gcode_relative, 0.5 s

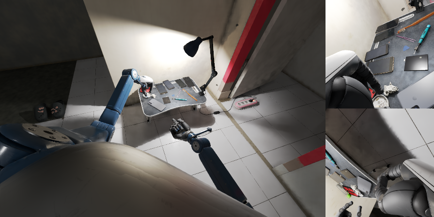R 649 228 365, 45 85 26, 12 23 -97, 0, tips 46 111 135, 40 151 176, 7 57 91, -14 54 83, -31 53 78. L 801 544 342, 1 -1 -100, -98 18 -1, 16, tips 21 -40 177, 21 -92 178, 9 -62 106, -14 -57 94, -30 -56 85. Camera 123 39 1115, 57 30 -76, 47 -88 0

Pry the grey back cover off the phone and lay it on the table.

T2 G91 G1 X-1.0 Y3.5 Z-42.7 A0.1 B0.3 C-0.7 S16.5
